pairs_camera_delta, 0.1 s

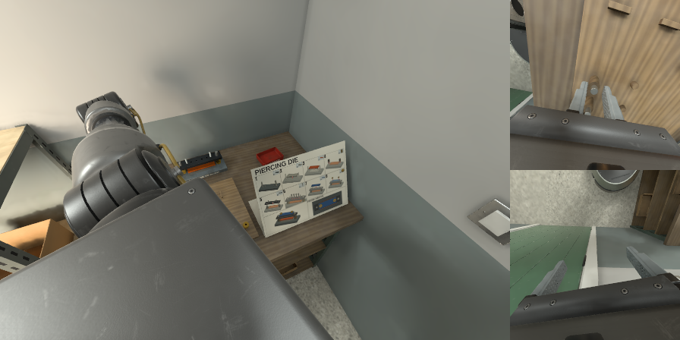R 574 289 229, 0 67 74, -62 -58 53, 110. L -231 275 746, 0 67 74, -40 -68 61, 28. Base. Head 52 48. Camera 803, 0 -67 -74

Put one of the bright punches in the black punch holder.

R: position x=+0 y=+0 z=+0 | L: position x=+0 y=+0 z=+0 grip=-28 | base forward=+0 left=+0 turn_left=+0.0
